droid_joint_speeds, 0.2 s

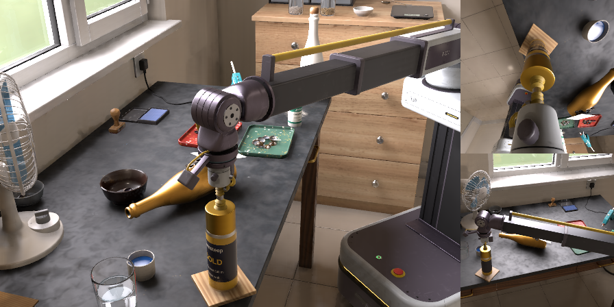R joints -19 96 274 274 0 -96 155, 1013 340 186, 0 0 -100, 70 -71 0, 40. Torso joints 530. Camera 1363 1081 716, -40 -80 -46, -89 46 -3

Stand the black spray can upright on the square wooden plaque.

[0.00, 0.01, 0.000, 0.000, 0.00, -0.01, 0.00, 0.00, 0.000]
